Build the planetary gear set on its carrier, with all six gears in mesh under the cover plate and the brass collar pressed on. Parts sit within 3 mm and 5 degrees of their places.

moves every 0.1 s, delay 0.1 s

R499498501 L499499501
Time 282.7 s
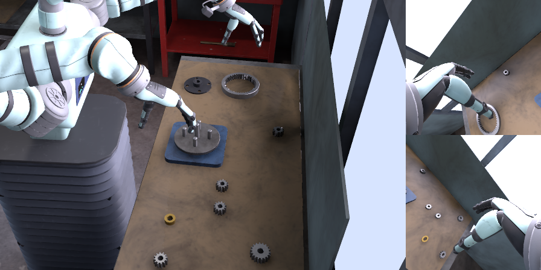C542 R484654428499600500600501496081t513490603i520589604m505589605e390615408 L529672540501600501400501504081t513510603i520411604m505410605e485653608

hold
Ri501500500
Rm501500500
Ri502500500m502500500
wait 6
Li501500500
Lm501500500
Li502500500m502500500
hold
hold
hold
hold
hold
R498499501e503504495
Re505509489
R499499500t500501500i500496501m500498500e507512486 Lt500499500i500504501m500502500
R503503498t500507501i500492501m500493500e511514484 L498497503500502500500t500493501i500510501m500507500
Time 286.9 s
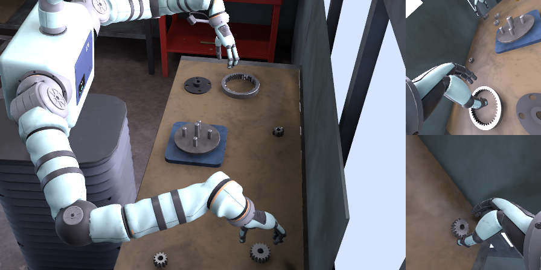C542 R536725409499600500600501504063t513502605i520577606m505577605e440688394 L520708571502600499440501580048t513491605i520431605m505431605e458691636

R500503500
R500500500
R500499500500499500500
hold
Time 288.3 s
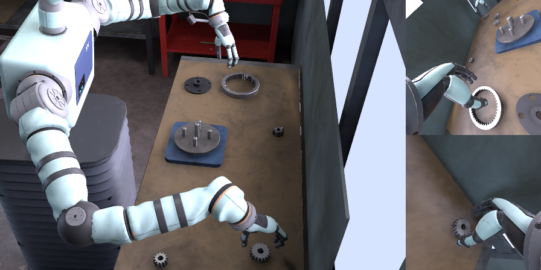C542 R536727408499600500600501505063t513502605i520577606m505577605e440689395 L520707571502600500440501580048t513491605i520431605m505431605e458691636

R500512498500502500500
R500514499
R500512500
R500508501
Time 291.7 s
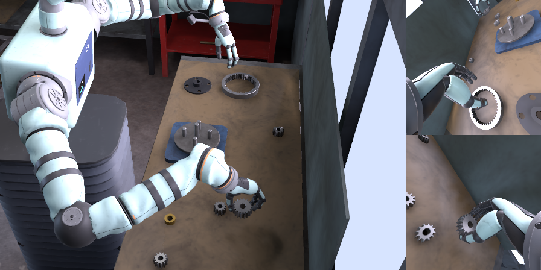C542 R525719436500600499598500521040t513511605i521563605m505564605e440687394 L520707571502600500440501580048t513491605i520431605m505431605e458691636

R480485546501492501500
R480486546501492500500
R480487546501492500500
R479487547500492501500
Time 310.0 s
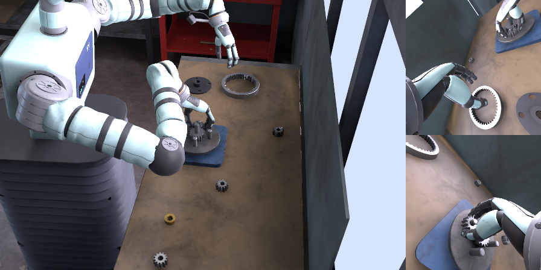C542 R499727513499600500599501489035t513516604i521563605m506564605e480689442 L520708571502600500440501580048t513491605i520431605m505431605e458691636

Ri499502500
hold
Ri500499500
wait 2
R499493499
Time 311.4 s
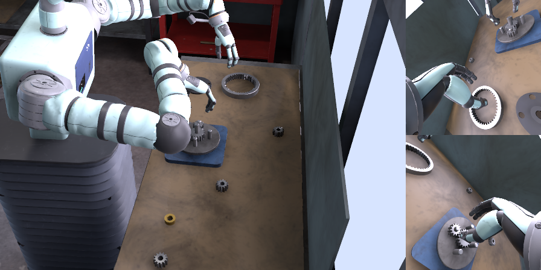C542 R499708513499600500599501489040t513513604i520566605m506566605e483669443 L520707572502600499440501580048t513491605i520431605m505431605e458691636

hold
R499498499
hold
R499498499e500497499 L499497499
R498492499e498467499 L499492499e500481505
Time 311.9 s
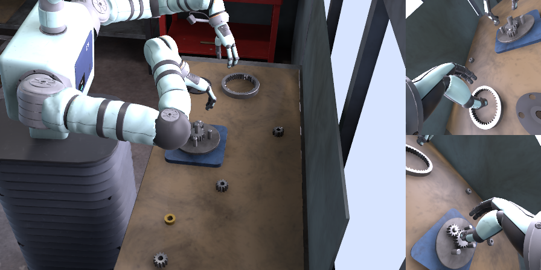C542 R499708513499600500599501489040t513513604i520566605m506566605e483667443 L520708571502600499440501580048t513491605i520431605m505431605e458691636

R497483499e494438500 L498483499e497460508
R498475499500500499500e488430502 L497476499e496453506
R497474499e487438504 L497475499e496456503
R498478499e488449504 L498478499e497464500
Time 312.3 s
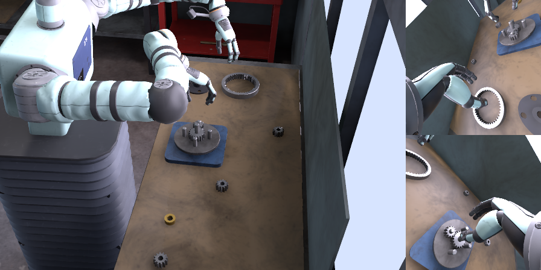C542 R499700513500600499599500489040t513513604i520566605m506566605e479639444 L520700571502600500440501580048t513491605i520431605m505431605e456672639

R501484499e490460505 L500484499e498472499
R501494499501500501500e493473505 L501494499e500483499
R501499499e497487503 L501499499e501493500
hold
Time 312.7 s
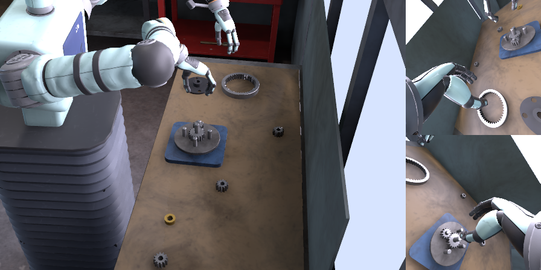C542 R499695513500600500599501489040t513513604i520566605m506566605e476626446 L520695571501600500440501580048t513491605i520431605m505431605e455663639

R499497499500500500500
L498497499
R497498498t500498500i500502500m500501500
R497499493t500496500i500504500m500503500
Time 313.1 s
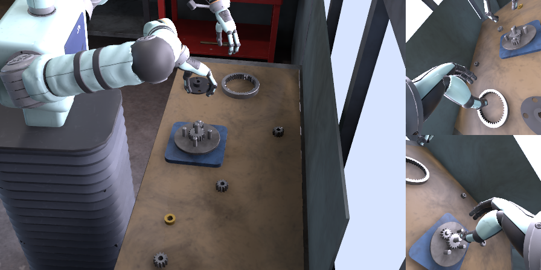C542 R499695513499600500599501489040t513513604i520566605m506566605e476625446 L520695571502600500440501580048t513491605i520431605m505431605e455663640

R497501485
R495504474i500502500
R492506465
R490507457
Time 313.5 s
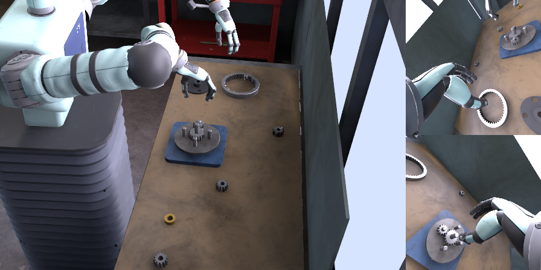C542 R498697505499600500599501489047t513510604i520569605m506569605e473627436 L520695572502600499440501580048t513491605i520431605m505431605e455663640

R489508451
R488508449
R488509448
R489511449
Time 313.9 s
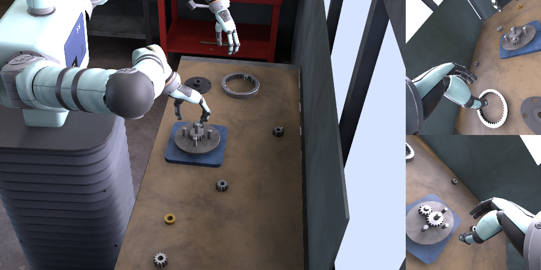C542 R493701484500600501599500489047t513509604i520569605m506569605e462631414 L520695571502600499440501580048t513491605i520431605m505431605e455663640

R490512450
R491510458
R493507469
R495505475e481481493
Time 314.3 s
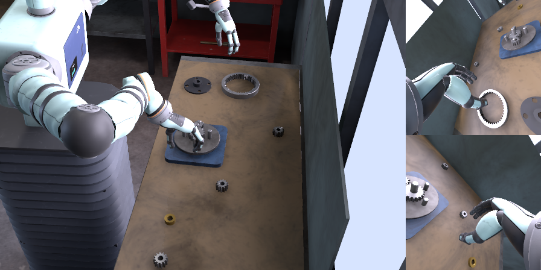C542 R489706464499600501599501489047t513509604i520569605m506569605e446635399 L520695571502600500440501580048t513491605i520431605m505431605e455663640

R495505475e485463503
R493505467e476471497
R490508457e458498480
R489510450e446517472
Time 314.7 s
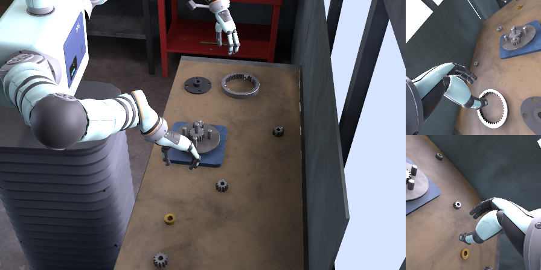C542 R487709451500600501599500489047t513509604i520569605m506569605e433625395 L520695572502600499440501580048t513491605i520431605m505431605e455663639

R489511447
R489511447
R489512449
R489515450
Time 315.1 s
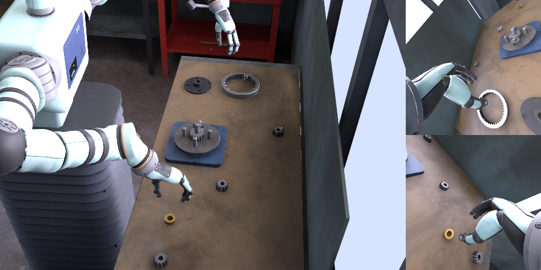C542 R482715427499600501599501489047t513509604i520569605m506569605e410632388 L520695571502600500440501580048t513491605i520431605m505431605e455663639

R490517451
R491516458
R493513469
R495511479
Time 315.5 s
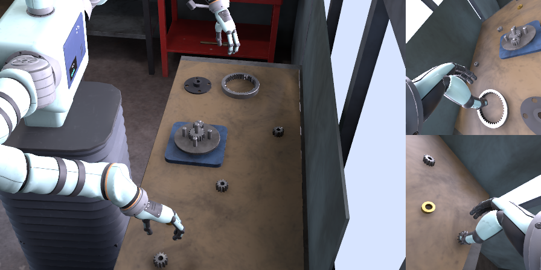C542 R478723408499600501599501489047t513509604i520569605m506569605e401633388 L520695571502600500440501580048t513491605i520431605m505431605e456663639

R497509488
R498505495
R498502499
hold
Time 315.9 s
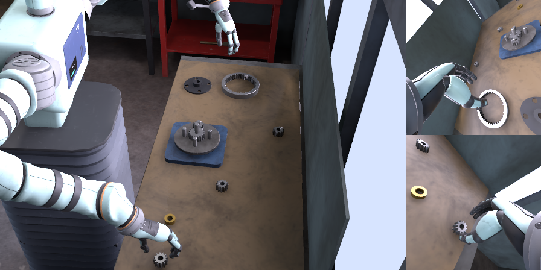C542 R478727403499600500599501489047t513509604i520569605m506569605e402633387 L520695571502600500440501580048t513491605i520431605m505431605e456663639

R499499500
R499499500
hold
hold
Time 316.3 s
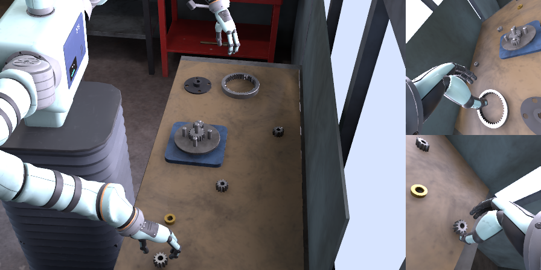C542 R477727403499600500599501489047t513509604i520569605m506569605e402633387 L520695571502600500440501580048t513491605i520431605m505431605e456663639

hold
hold
R499498501
R499498502
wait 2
R500506502500499500500
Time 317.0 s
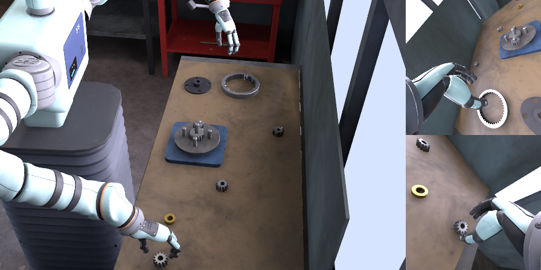C542 R477727403499600500599501489047t513509604i520569605m506569605e402633387 L520695571502600500440501580048t513491605i520431605m505431605e456663639

R501513502500498500500
R500513501
R499511501
R498509501
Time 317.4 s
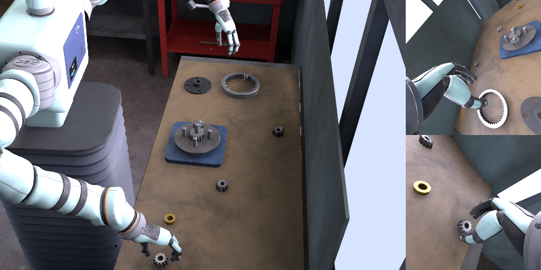C542 R478732403499600500600501490047t513509604i520569605m506569605e409634387 L520695571502600500440501580048t513491605i520431605m505431605e456663639

R498505501
R499501500
hold
hold
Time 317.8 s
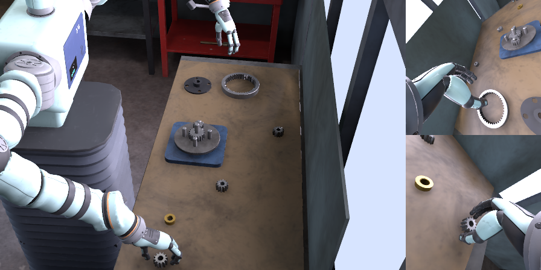C542 R478735403499600500600501490047t513509604i520569605m506569605e410635387 L520695571502600500440501580048t513491605i520431605m505431605e455663639

Rt500503500i500497500m500497500
Rt500506500i500495500m500495500
Ri500495500m500495500
Rt500505500i500495500m500495500
Rt500504500i500495500m500495500
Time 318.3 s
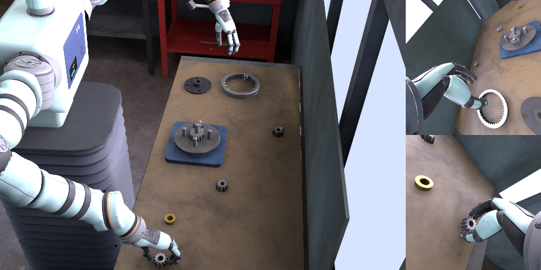C542 R478735403499600500600501490036t513515605i520564605m506564605e410635387 L520695571502600500440501580048t513491605i520431605m505431605e455663639

Rt500504500i500495500m500495500
Rt500504500i500495500m500495500
Rt500504500i500495500m500499500
Rt500499500i500495500
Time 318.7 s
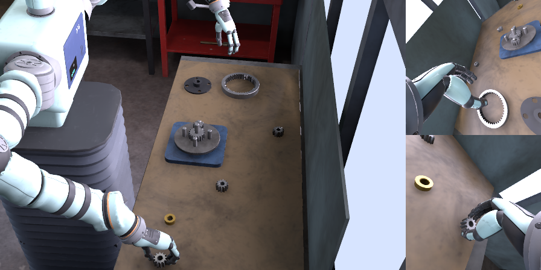C542 R478735403499600500600501490029t513518605i520558606m506560606e410635387 L520695571502600500440501580048t513491605i520431605m505431605e455663639

Rt500502499i500499499m500498499
Rt500507498i500498499m500495498
Rt500510498
Ri499497500m500495499
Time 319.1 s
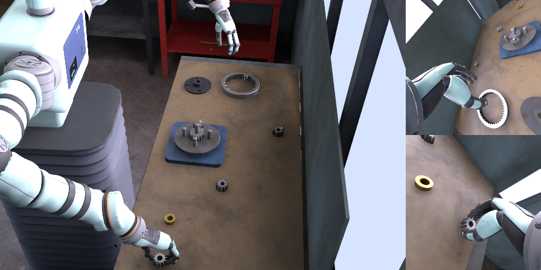C542 R478735403499600500600501490027t513519604i520557605m506559605e410635387 L520695571502600500440501580048t513491605i520431605m505431605e455663639

R499497501t500509499
R499492504i499496499
R500486508
R503482518m499494498
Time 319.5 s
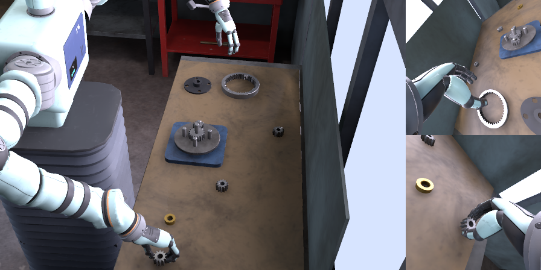C542 R478732405499600500600501490026t513519605i520556605m506559605e408634387 L520695571502600500440501580048t513491605i520431605m505431605e455663639

R505480529500501500500t501510498
R506479538t501511497i500496499m500494498
R507481545500501500500t501513497i500495499m500493498
R509483548e529503502
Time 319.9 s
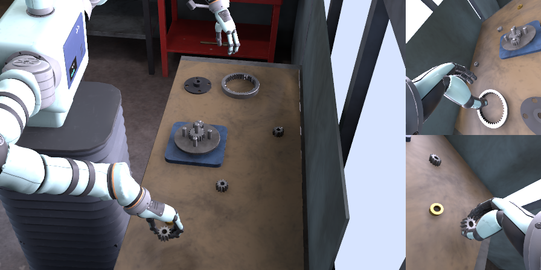C542 R481724421499600500599501489025t513520604i520556605m505559605e413633388 L520695571502600500440501580048t513491605i520431605m505431605e456663639

R510485547500501500500e536503505
R508487547
R508487547
R508488547500501500500
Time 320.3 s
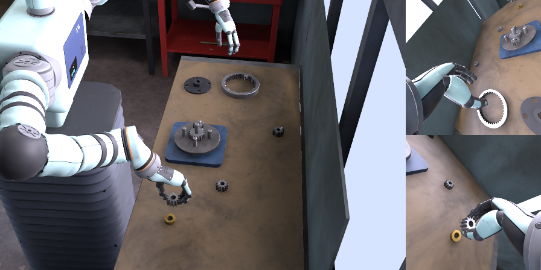C542 R485718442499600500599501488025t513520604i520556605m505559605e430634391 L520695571502600500440501580048t513491605i520431605m505431605e456663639

R509489547
R509489549501501500500e552497532
R509489550e550494537
R509491550500501499500
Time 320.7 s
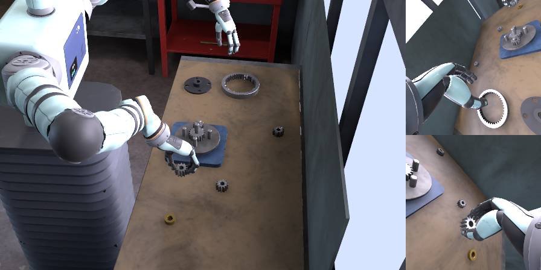C542 R490714463499600500599501486025t513520604i520556605m505559605e452633404 L520695571502600500440501580048t513491605i520431605m505431605e456663640

R509493549
R509495548
R509497546500501500500
R507500539
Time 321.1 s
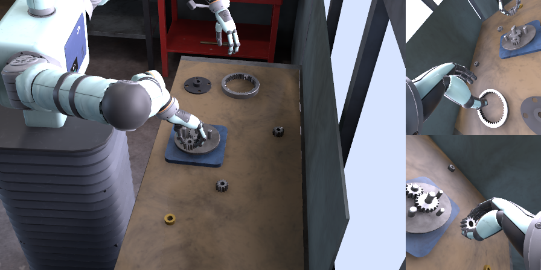C542 R495713485499600500599501484025t513520604i520556605m505559605e470632424 L520695571502600500440501580048t513491605i520431605m505431605e455663640

R505502529
R503504518
R501505510
R500503504
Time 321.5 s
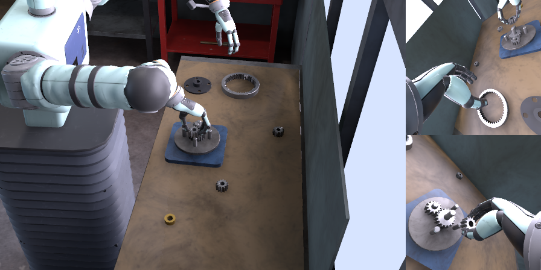C542 R497715494499600500599501484025t513520604i520556605m505559605e475634434 L520695571502600500440501580048t513491605i520431605m505431605e455663640

R500501500501500500500
R499500499
R498500500
hold
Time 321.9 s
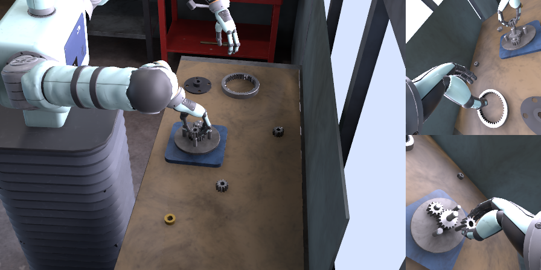C542 R497716495499600500599501484025t513520604i520556605m505559605e475635434 L520695571502600500440501580048t513491605i520431605m505431605e455663640

hold
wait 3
R499499498
R499499497
hold
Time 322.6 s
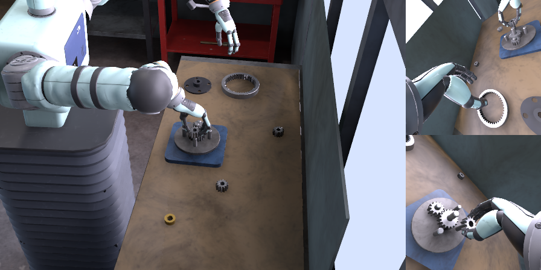C542 R497716495499600500599501484025t513520604i520556605m505559605e475636434 L520695571502600500440501580048t513491605i520431605m505431605e455663640

Rt499512497
hold
hold
R499501500500494500500
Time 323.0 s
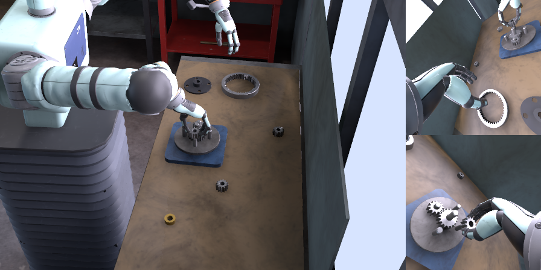C542 R497716494499600500599501484025t512520604i520556605m505559605e475636434 L520695571502600500440501580048t513491605i520431605m505431605e455663640

R499503500500489500500e497504493
R499503500500492499500e499503496
R499503499
R499504499
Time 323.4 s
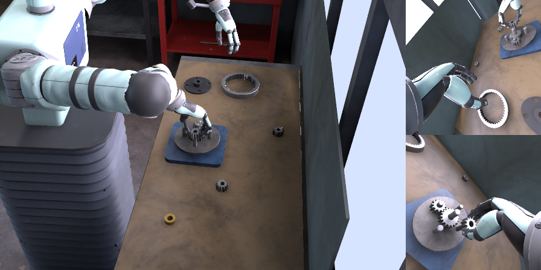C542 R497718495499600500600501495025t512520604i520556605m505559605e475638432 L520695571502600500440501580048t513491605i520431605m505431605e455663640

R500501500
R498503500
R498503499t502512497m500492497
hold
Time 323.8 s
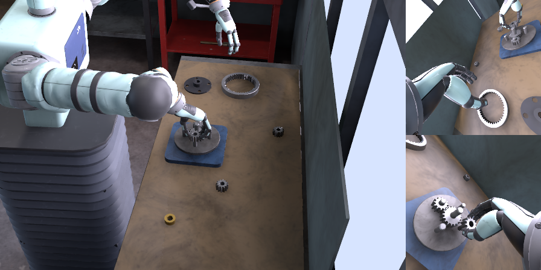C542 R497720495500600500600500495025t512520604i520556605m505559605e475639432 L520695571502600500440501580048t513491605i520431605m505431605e455663640

R499500500
hold
hold
hold
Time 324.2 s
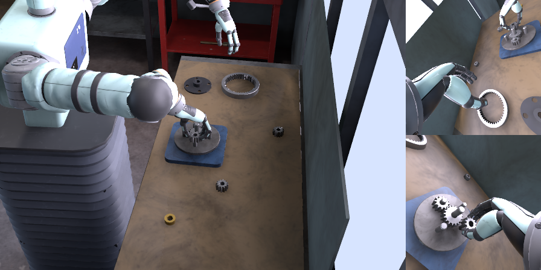C542 R497721495500600500600500495025t513520604i520556605m505559605e475639432 L520695571502600500440501580048t513491605i520431605m505431605e455663640

R499500499
R499502499
R498503499
R498504499
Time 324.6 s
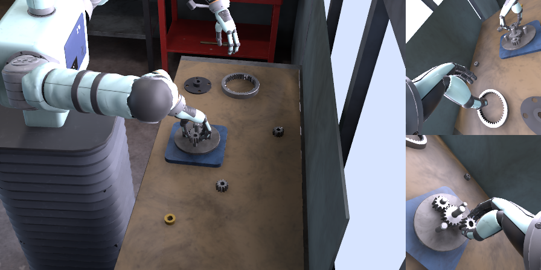C542 R497722495500600500600500495025t513520604i520556605m505559605e475640432 L520695571502600500440501580048t513491605i520431605m505431605e455663640

R499505499
R499506499
R499506499
R498505499
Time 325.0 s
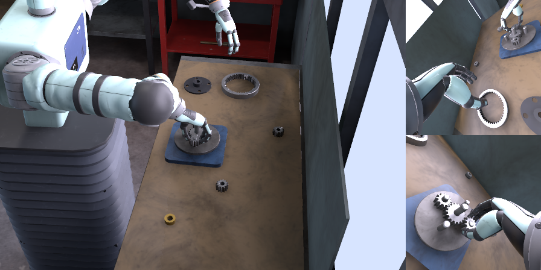C542 R497725495500600500600500495025t513520604i520556605m505559605e476643433 L520695571502600500440501580048t513491605i520431605m505431605e455663640

R498503499
R499501499t500509498i499496499m500494498
Rt500503500i500499500m500498500
Rt500499500i500501500m500501500
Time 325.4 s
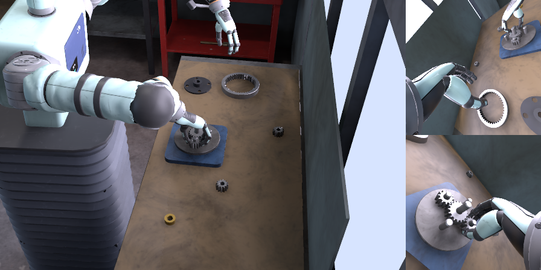C542 R497726495500600500600500495026t514519604i520557605m505559605e476644433 L520695571502600500440501580048t513491605i520431605m505431605e455663640

R498500499t500499500i500501500m500501500
Rt500498500i500502500m500502500
Rt500498500i500503500m500502500
Rt500494500i500507500m500506500
Ri499509500
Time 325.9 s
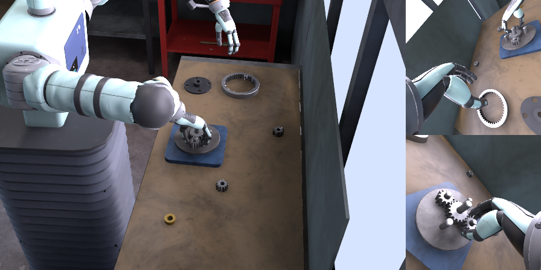C542 R497727495500600500600500495031t514517604i521560605m505562605e476644433 L520695571502600500440501580048t513491605i520431605m505431605e455663640

Rt499496500i499506500m500503500
R499498500i500502500
hold
hold
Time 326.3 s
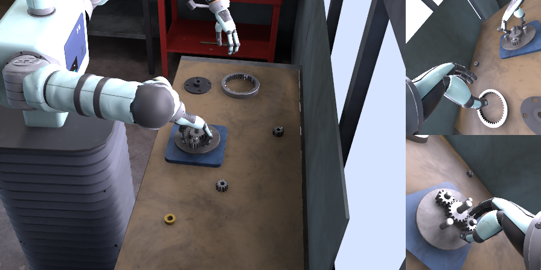C542 R497727495500600500600500495041t513513604i520566605m505566606e476644433 L520695571502600500440501580048t513491605i520431605m505431605e455663640

hold
R499491499 L499500491
R499482498 L498501482
R498476491 L497502472
R496473482500501500500 L496505463
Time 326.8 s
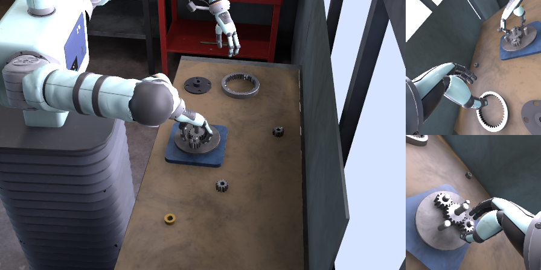C542 R497722494500600500600500495041t513512604i520566605m505566606e474639430 L520696566502600500440501580048t513491605i520431605m505431605e459665636

R493475469 L496507455500501500500
R491479459500501501500 L496508450
R491484453500502501500e466486459 L497509447
R492487451 L497510447
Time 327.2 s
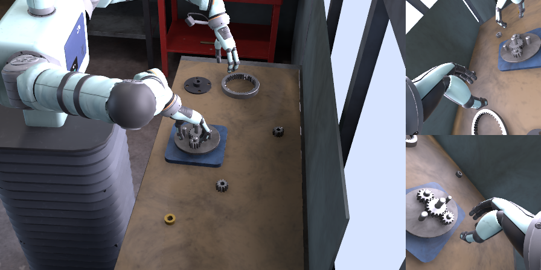C542 R494712480499600501600501493041t513512604i520566605m505566606e462632414 L519700546501600500441501581048t513491605i520431605m505431605e470669624

R491489450499501500500 L496510449
R489490450499502500500 L495510451
R489490451 L494511451
R490491451500501500500 L494511450
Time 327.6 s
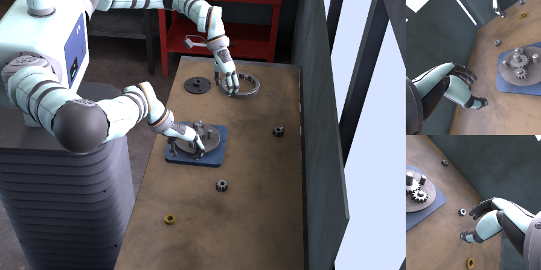C542 R490707458499600500600501491041t513512604i520566605m505566606e439630396 L518705523501600500441500581048t513491605i520431605m505431605e479673608

R491492451500502500500 L496511450
R490492450 L497512451
R491493451499501500500 L497513452e505511454
R491494451499501500500 L497513452e502511453
